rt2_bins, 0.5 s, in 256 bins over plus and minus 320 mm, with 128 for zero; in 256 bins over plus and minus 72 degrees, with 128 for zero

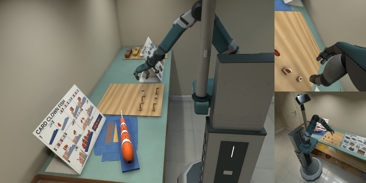R 276 534 984, 37 8 -92, -6 100 6, 45, tips 15 17 124, 24 77 126, 6 77 125. Base. Camera -951 293 1637, 83 20 -52, 17 -98 -9

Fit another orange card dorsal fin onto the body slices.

0 127 128 97 128 128 128 91 128 128 128 128 128 128 128 128 128 128 128 128
